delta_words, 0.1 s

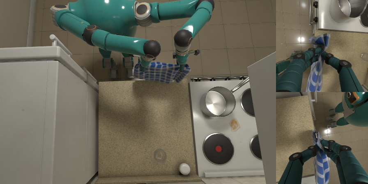R 11 910 336, -18 98 10, 8 -8 99, 0, tips 0 -10 143, 12 4 144, -12 2 146. L 224 913 314, 18 96 -22, 1 -22 -98, 0, tips 0 5 144, 12 -7 147, -12 -13 145. Camera 1152, -1 98 19, 100 1 0

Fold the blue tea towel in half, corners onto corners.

R left 5 down 14 away 11 tipaway 2 ccw 7 tipright 3t500524487i500485492m500479489 L right 2 down 15 away 35 tipaway 1 ccw 6t500475483i500525487m500516493
